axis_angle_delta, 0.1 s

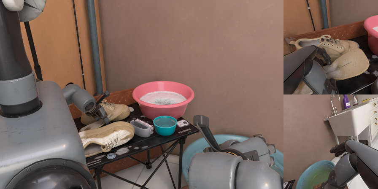R 465 -86 763, 32 78 -54, 94 -32 10, 96, tips 17 -13 122, 29 106 123, 6 107 125, -18 107 121. L 343 580 516, 50 -4 -86, 3 -100 6, 21, tips 17 -21 108, 26 -72 109, 6 -44 71, -13 -41 62. Camera 87 -448 1124, 35 84 -42, 92 -40 -3

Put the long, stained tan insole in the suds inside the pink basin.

left position: 0.4 -0.2 1.5; rotation: -0.09 -0.98 0.19 5.3; gripper: 1.9; thumb: 0.0 0.0 0.0; index: 0.0 0.1 0.0; middle: 0.0 0.0 0.1; ring: 0.0 0.1 0.1
